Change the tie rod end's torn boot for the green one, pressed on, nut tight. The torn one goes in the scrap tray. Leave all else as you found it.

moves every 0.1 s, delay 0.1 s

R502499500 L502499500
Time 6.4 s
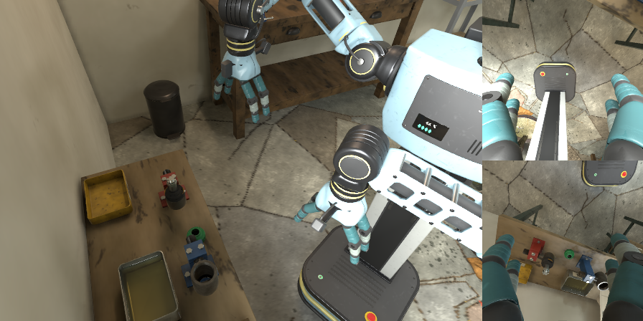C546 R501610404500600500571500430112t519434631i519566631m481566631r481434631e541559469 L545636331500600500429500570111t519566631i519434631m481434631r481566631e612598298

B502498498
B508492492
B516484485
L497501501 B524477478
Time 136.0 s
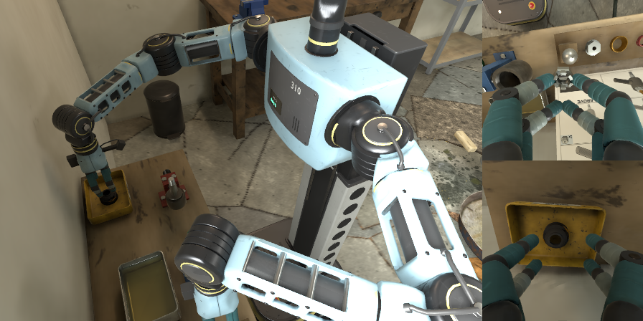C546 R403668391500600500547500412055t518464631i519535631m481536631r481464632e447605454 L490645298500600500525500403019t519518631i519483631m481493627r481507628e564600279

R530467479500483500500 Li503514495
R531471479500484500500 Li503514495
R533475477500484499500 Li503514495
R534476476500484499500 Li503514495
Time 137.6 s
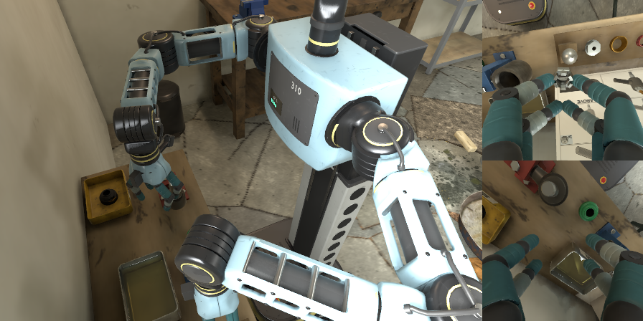C546 R453647362500600500592500460055t518464631i519535631m481536631r481464632e448596439 L490645298500600500525500403019t518518631i519483631m481493627r481507628e563600279

R542512498500490500500 Li503514495
R533518499500492500500 Li503514495
R524529500499494499500 Li502514495
R516539501499496499500 Li502514495
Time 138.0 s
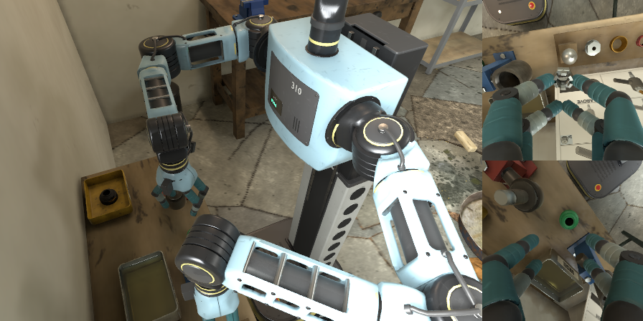C546 R466652360499600500596501471055t518464631i519535631m481536631r481464632e450598435 L490645298500600500525500403019t518518631i519483631m481493627r481507628e563600279

R508545502 Lt501491497i502514495
R504546502 Li502514495
R502541502 Li502514495
R501535501 Li502514495
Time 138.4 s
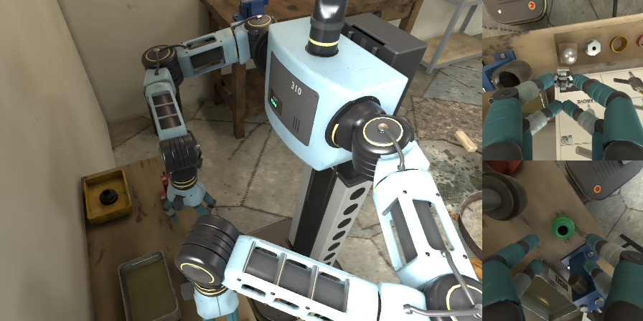C546 R469666360500600500596500473055t518464631i519535631m481536631r481464632e450604434 L490645298500600500525500403019t519518631i519483631m481493627r481507628e563600279

R501527501 Li502514495
R501520501 Li502514495
Li502514495
Li502514495
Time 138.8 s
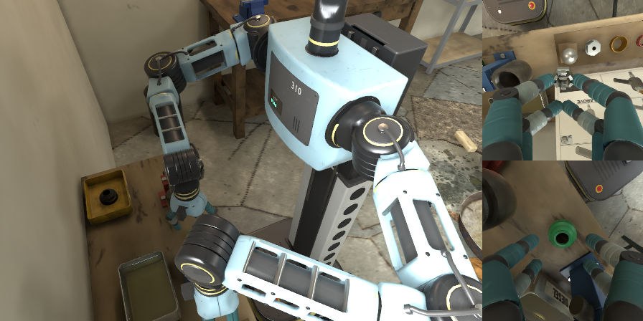C546 R469675360500600500596500473055t518464631i519535631m481536631r481464632e451609434 L490645298500600500525500403019t519518631i519483631m481493627r481507628e563600279

R501501502 Li502514495
Li502514495
Li502514495
Li502514495
R500502501 Li502514495
R500504502 Li502514495
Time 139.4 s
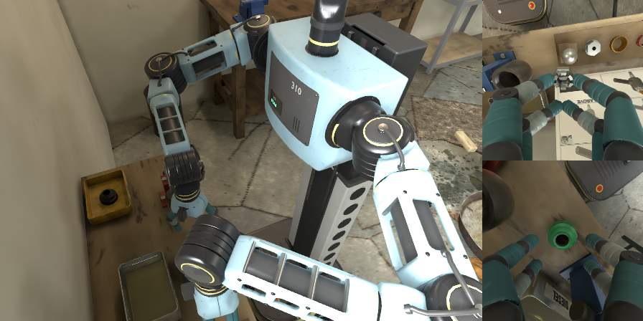C546 R469676360500600500596500473055t518464631i519535631m481536631r481464632e452609434 L490645298500600500525500403019t519518631i519483631m481493627r481507628e563600279

R500507502500501500500 Li502514495
R501510502 Li502514495
R501514502500502500500 Li502514495
R501517502 Li502514495
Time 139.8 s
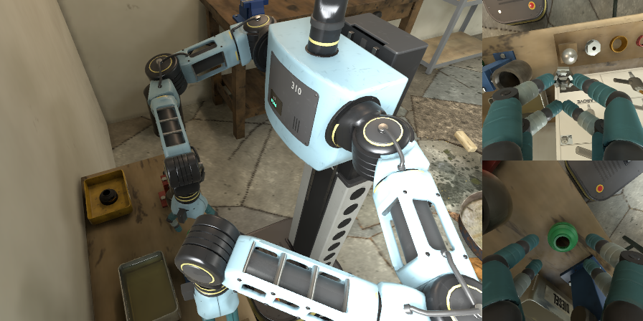C546 R469679360500600500596500473055t518464631i519535631m481536631r481464632e452611434 L490645298500600500525500403019t519518631i519483631m481493627r481507628e563600279

R500519503500502500500 Li502514495
R500521503500502500500 Li502514495
R500519502 Li502514495
R501517502500502500500 Li502514495
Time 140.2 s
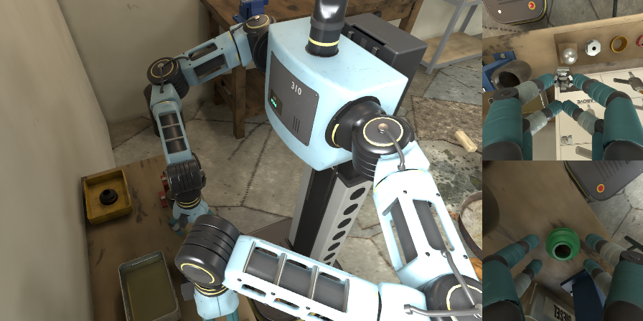C546 R469684361500600500596500471055t518464631i519535631m481536631r481464632e453613434 L490645298500600500525500403019t519518631i519483631m481493627r481507628e563600279

R501513502 Li502514495
R501510502 Li502514495
R501506501 Li502514495
Li502514495
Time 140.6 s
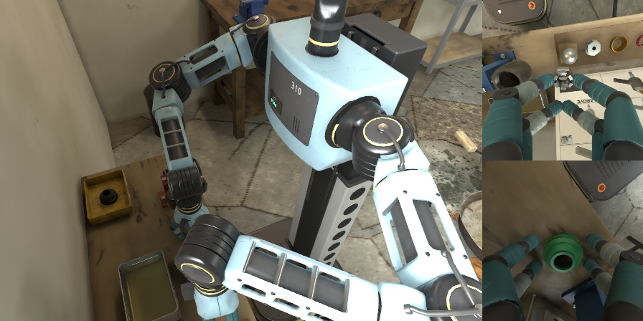C546 R469689361501600501595500469055t518464631i519535631m481536631r481464632e454616434 L490645298500600500525500403019t519518631i519483631m481493627r481507628e563600279

Li502514495
Li502514495
Li502514495
Li502514495
Rt500510500i500490500m500490500r500510500 Li502514495
Rt500512500i500488500m500488500r500512500 Li502514495
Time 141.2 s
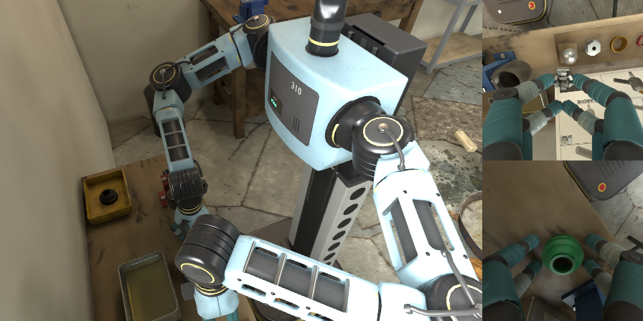C546 R470690361500600501595500469052t518466632i519534631m481534632r481465632e454616433 L490645298500600500525500403019t519518631i519483631m481493627r481507628e563600279

Rt500512500i500488500m500488500r500512500 Li502514495
Ri500495499m500494499r500506499 Li502514495
Rt500504499i500496499m500494499r500505499 Li502514495
Rt500516494i500477492m500475491r500524492 Li502514495
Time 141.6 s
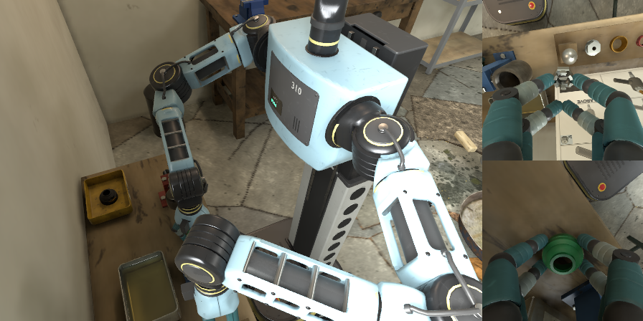C546 R470690361500600500595500469034t519475632i519525631m481527632r481473632e454616433 L490645298500600500525500403019t519518631i519483631m481493627r481507628e563600279

Rt500526488i500462481m500460480r500538481 Li502514495
Rt500528486i500459477m500456475r500542477 Li502514495
Rt499525489i500461479m500457477r500541478 Li502514495
Rt499522491m500457476r500540478 Li502514495
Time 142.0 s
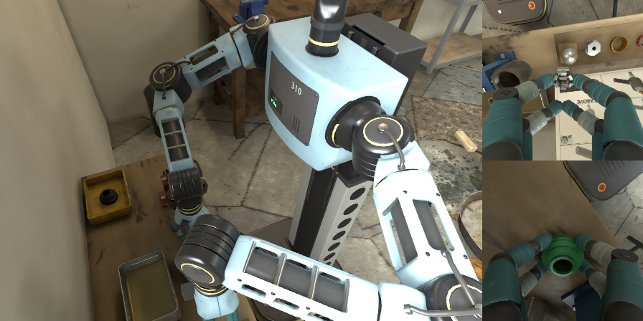C546 R470690361500600500595500469024t520481629i519522630m481525631r481475631e454616433 L490645298500600500525500403019t519518631i519483631m481493627r481507628e563600279

Rm500459478 Li502514495
Ri500463479 Li502514495
Li502514495
Rt498520492i500464481m500460480r500539480 Li502514495
Ri500465481r500538480 Li502514495
Rm501461480 Li502514495
Ri501465482m501461480r501538481 Li502514495
Rt498519492i501465482r501537481 Li502514495
Li502514495
Ri501466482m501462480r501537481 Li502514495
Li502514495
Rt498520492i501465481m501461480r501538480 Li502514495
Li502514495
Li502514495
Ri501465481m501461480r501538480 Li502514495
R500498501i501465481m501461480r501538480 Li503514495
R500495501i501465482m501461481r501538481 Li503514495
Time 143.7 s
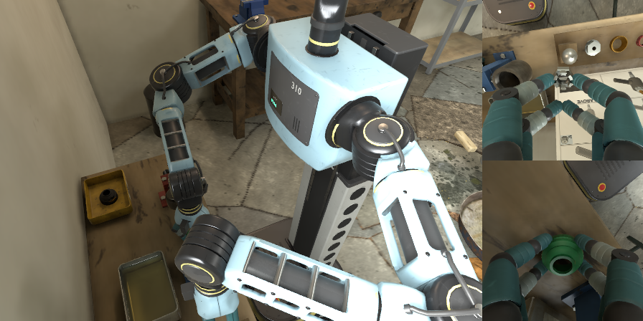C546 R470690361500600501595500469025t520480629i519521630m481525631r481475631e454616433 L490645298500600500525500403019t519518631i519483631m481493627r481507628e563600279

R501491501t498519493i501465482m501461481r501538481 Li503514495
R501487501i502465482m502461480r502538481 Li503514495
R501483501i502466482m502462481r502538481 Li503514495
R501480501i502466483m502462481r502537481 Li503514495
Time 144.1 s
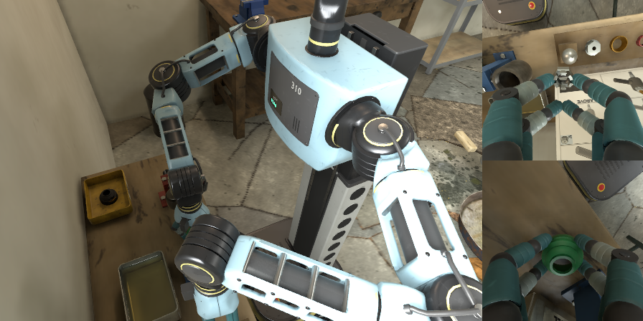C546 R470687361501600500595500469025t520480630i519521630m481525631r481475631e453615434 L490645298500600500525500403019t519518631i519483631m481493627r481507628e563600279

R500476501i502466483m502462481r502537481 Li503514495
R501472501t498519493i502467483m502462481r502537482 Li503514495
R500470501t498518493i502467483m502463481r502537482 Li503514495
R500470502i502467483m502463481r502536482 Li503514495
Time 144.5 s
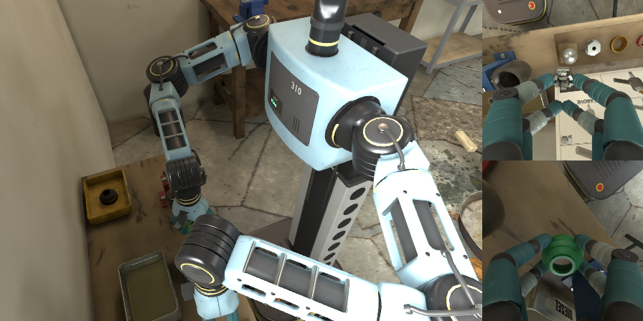C546 R470678361500600500595500469025t520480630i519521630m481525631r481475631e452611434 L490645298500600500525500403019t519518631i519483631m481493627r481507628e563600279

R500469502i502467484m502463482r502536482e496483500 Li503514495
R500469502i502467483m502463481r502536482 Li503514495
R500468501i502467483m502463481r502537482 Li503514495
R501469501i502467483m502463481r502537481 Li503514495
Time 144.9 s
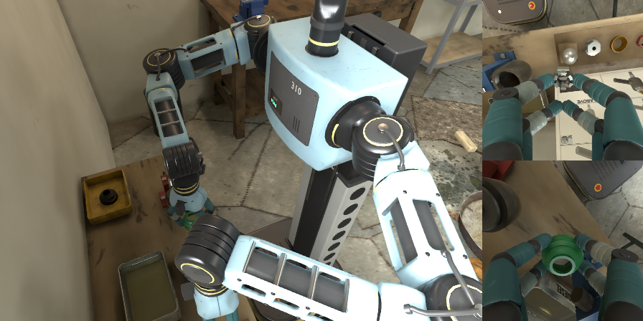C546 R470669361500600500595500469025t520480630i519521630m481525631r481475631e451607435 L490645298500600500525500403019t519518631i519483631m481493627r481507628e563600279

R501469501i502467483m502463481r502537481 Li503514495
R501469502500500500500i502467483m502463481r502537481 Li503514495
R500468502i503467483m503462481r503537481 Li503514495
R499467503i503467483m503462481r503537481 Li503514495
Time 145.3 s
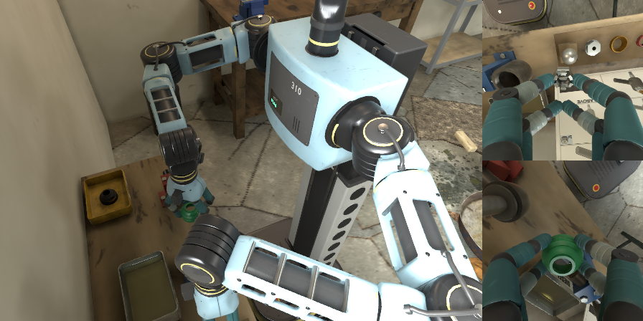C546 R470659361500600500595500469025t520480630i519521630m481525631r481475631e450602435 L490645298500600500525500403019t519518631i519483631m481493627r481507628e563600279

R497470505t497518493i503467483m503462481r503537481 Li503514495
R496474507i503467483m503462481r503537481 Li503514495
R492478512500501500500i503467483m503462481r503537481 Li503514495
R489482518500502500500t498519493i503467483m503462481r503537481 Li503514495
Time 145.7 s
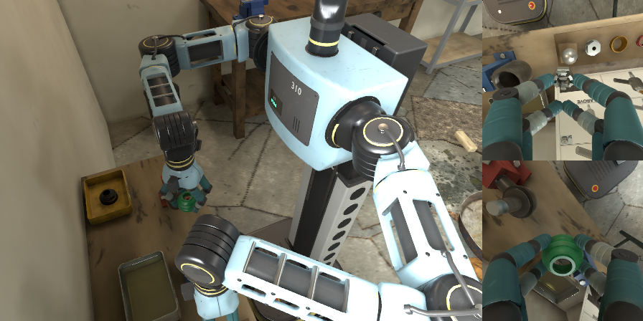C546 R469650362500600500595500469025t520480630i519521630m481525631r481475631e449598436 L490645298500600500525500403019t519518631i519483631m481493627r481507628e563600279

R485486524i503466483m503462481r503537481 Li503514495
R483490527500502500500i503466483m503462481r503537481 Li503514495
R482494529500502500500i503467483m503462481r503537481 Li503514495
R482498529501503500500t498518493i503467483m503463481r503537481 Li503514495
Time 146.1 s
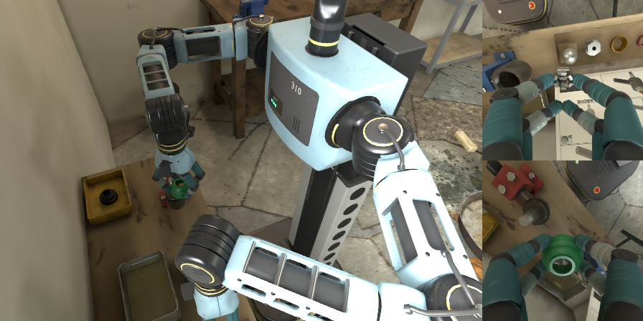C546 R464646369500600500594500467025t520480630i519521630m481525631r481475631e447596443 L490645298500600500525500403019t519518631i519483631m481493627r481507628e563600279

R482501528i503467483m503463481r503537481 Li503514495
R483504527501502500500i503468483m503463481r503537481 Li503514495
R486507523i503467483m503463481r503537481 Li503514495
R489510519i503467483m503463481r503537481 Li503514495
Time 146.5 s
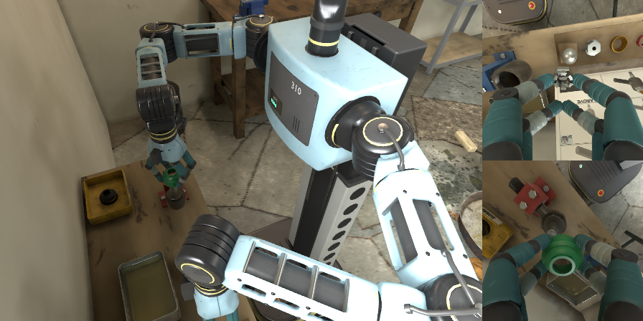C546 R458646378500600500594500465025t520480630i519521630m481525631r481475631e446596453 L490645298500600500525500403019t519518631i519483631m481493627r481507628e564600279

R493512513i503467483m503462481r503537481 Li503514495
R496514508i503467483m503462481r503537481 Li503514495
R499513504i503467483m503462481r503537481 Li503514495
R500511502i503467483m503462481r503537481 Li503514495
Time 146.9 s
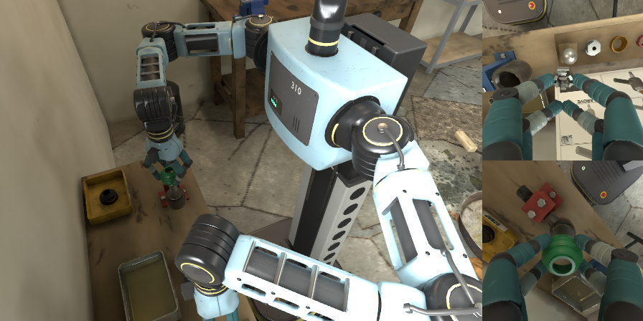C546 R455650382500600500593500464025t520480630i519521630m481525631r481475631e446597458 L490645298500600500525500403019t519518631i519483631m481493627r481507628e563600279

R501507501i504467483m503462481r503537481 Li503514495
Ri504467483m503463481r504537481 Li503514495
Ri504467483m504463481r504537481 Li503514495
Ri504467483m504462481r504537481 Li503514495
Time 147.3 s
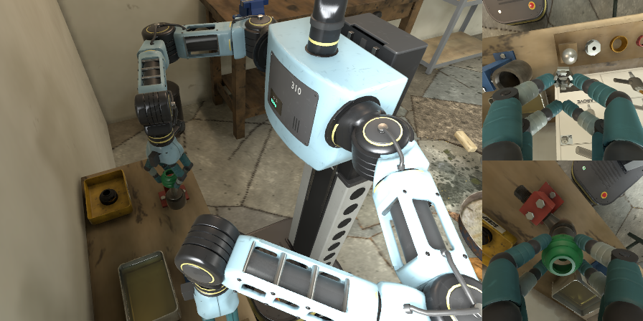C546 R455653382500600501593500464025t520480630i519521630m481525631r481475631e446599458 L490645298500600500525500403019t519518631i519483631m481493627r481507628e563600279

Ri504467483m504462481r504537481 Li503514495
Ri504467484m504462481r504537481 Li503514495
R501500501i504467484m504462481r504537481 Li503514495
R501501500i504467484m504462481r504537481 Li503514495
R501503499i504467484m504462481r504537481 Li503514495
R500505500t498518494i504467484m504463481r504537481 Li503514495
R500507500i504467484m504463481r504537481 Li503514495
R501508501i504468484m504463481r504537481 Li503514495
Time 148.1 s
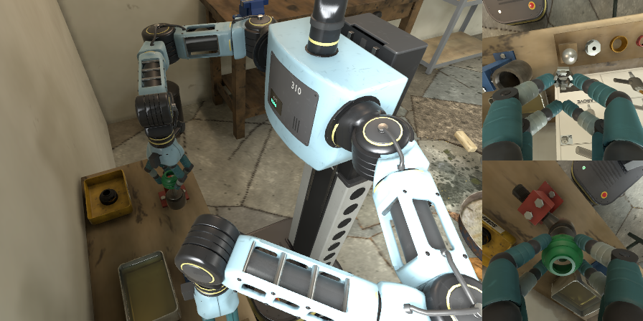C546 R455654381500600501593500464026t520480630i519521630m481525631r481475631e446599457 L490645298500600500525500403019t519518631i519483631m481493627r481507628e563600279

R501508501i504468484m504463481r504537481 Li503514495
R501508501i504469485m504464482r504536482 Li503514495
R501508501t498518494i504469485m504464482r504536482 Li503514495
R501509501i504469485m504464482r504536482 Li503514495
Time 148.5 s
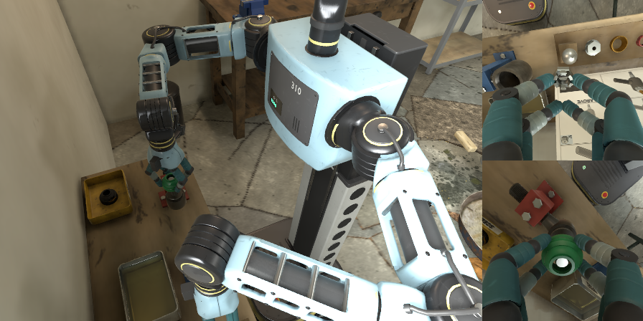C546 R455656381500600501593500464026t520479630i519521630m481525631r481475631e447600457 L490645298500600500525500403019t519518631i519483631m481493627r481507628e563600279

R501509501t498517494i504470486m504465483r504535483 Li503514495
R501509501i504470486m504465483r504535483 Li503514495
R501509502i505471486m504465483r504534483 Li503514495
R501509502i505471486m505466483r505534483 Li503514495
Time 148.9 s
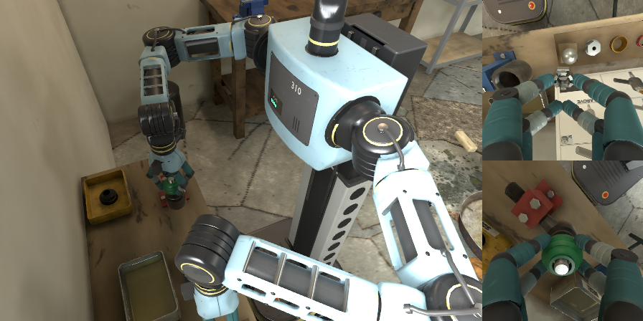C546 R455660381500600501593500464026t520479630i519521630m481525631r481475631e447602457 L490645298500600500525500403019t519518631i519483631m481493627r481507628e563600279

R500508502i505471486m505466483r505534483 Li503514495
R500508501i505471486m505466483r505534483 Li503514495
R500507501i505470486m505465483r505535483 Li503514495
R500507500i505470486m505465483r505535483 Li503514495
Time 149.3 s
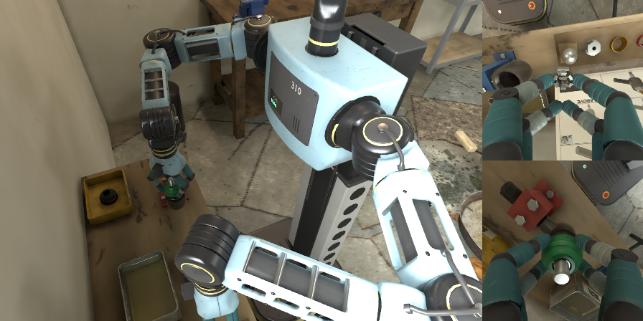C546 R455662381500600501593500464026t520479630i519521630m481525631r481474631e447603457 L490645298500600500525500403019t519518631i519483631m481493627r481507628e563600279

R501505501i505470486m505465483r505535483 Li503514495
R501503501i505470486m505465483r505535483 Li503514495
Ri505470486m505465483r505535483 Li503514495
Ri505470486m505465483r505535483 Li503514495
